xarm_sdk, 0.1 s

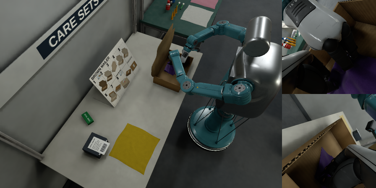R 495 -93 28, 26 5 -97, 0 100 5, 0, tips 15 36 124, 21 48 125, 3 46 126. L 567 -90 30, 25 5 -97, -1 100 5, 0, tips 18 -38 124, 18 -54 124, 5 -49 126. Base. Camera 341 962 1228, 22 -47 -85, -90 -43 0
right.set_servo_cartesian([494.6, -92.8, 28.1, 177.2, 14.9, 179.2])
right.set_gripper_position(0)
right.move_thumb(15.4, 35.6, 124.4)
right.move_index(21.0, 48.4, 124.9)
right.move_middle(2.9, 46.4, 125.5)
left.set_servo_cartesian([567.3, -89.9, 29.7, 176.9, 14.7, 179.5])
left.set_gripper_position(0)
left.move_thumb(17.7, -38.3, 124.4)
left.move_index(17.8, -53.9, 124.2)
left.move_middle(5.2, -49.0, 125.7)
base.move(0.0, 0.0, 0.0)

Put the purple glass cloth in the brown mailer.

right.set_servo_cartesian([495.5, -93.9, 27.3, 177.2, 14.8, 179.2])
right.move_thumb(19.0, 68.4, 108.9)
right.move_index(18.6, 28.0, 114.2)
right.move_middle(5.1, 36.0, 118.9)
left.set_servo_cartesian([566.9, -90.8, 28.8, 177.0, 14.8, 179.6])
left.move_thumb(19.6, -70.5, 108.0)
left.move_index(19.4, -35.9, 115.5)
left.move_middle(4.7, -37.2, 118.7)
base.move(0.0, -0.1, 0.0)
